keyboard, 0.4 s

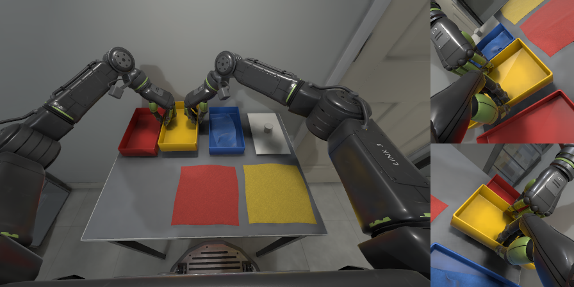R -63 411 446, 1 100 0, -100 1 -1, 0, tips 16 43 123, 22 55 125, 4 56 124, -12 57 121, -28 54 109. L -185 411 443, -12 99 0, -99 -12 -1, 0, tips 16 -38 123, 23 -50 125, 4 -51 124, -12 -50 122, -27 -49 109. Base. Camera 488, 0 77 63, 100 0 0

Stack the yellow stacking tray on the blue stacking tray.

R> d18 r22 w2 ring 1 -1 -1 L> d18 r24 w2
